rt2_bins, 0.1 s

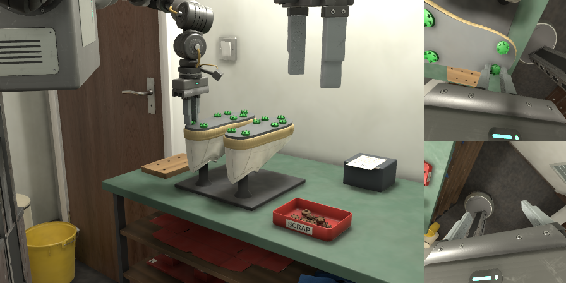R 436 -408 440, 0 0 -100, 0 -100 0, 110. L 358 370 212, 0 0 -100, -70 -71 1, 21. Camera 245 -949 508, 13 96 -26, 99 -13 -2

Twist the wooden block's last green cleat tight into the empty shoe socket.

0 128 128 128 128 128 128 0 128 128 128 127 128 109 254
